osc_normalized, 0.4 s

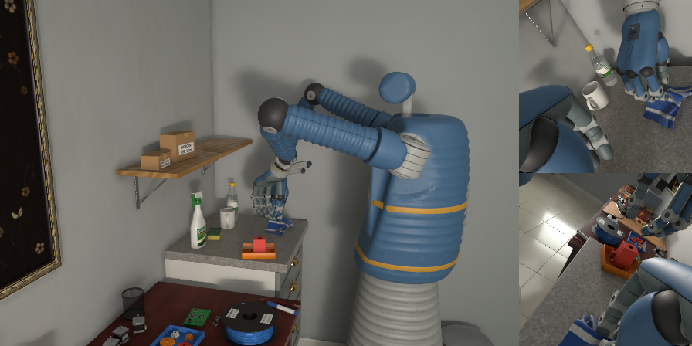R 595 -344 947, 0 1 -100, 6 100 1, 0, tips 27 65 196, 37 88 200, 7 83 198, -22 82 194. L 569 -79 1066, 0 0 -100, -77 64 0, 41, tips 27 -41 198, 37 -108 199, 7 -108 199, -22 -109 194. Camera 128 1709 1637, 26 -94 -21, -96 -27 0

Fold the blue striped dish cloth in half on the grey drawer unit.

[0.000, -0.004, 0.257, -0.004, 0.008, -0.032, 1.00, 0.000, 0.000, 0.000, 0.000, 0.000, 0.000, 0.000, 0.000, 0.000, 0.000, 0.000, 0.000, 0.000, 0.000, 0.000, 0.000, 0.000, 0.000, 0.47, 0.000, 0.000, 0.000, 0.000, 0.000, 0.000, 0.000, 0.000, 0.000, 0.000, 0.000, 0.000]
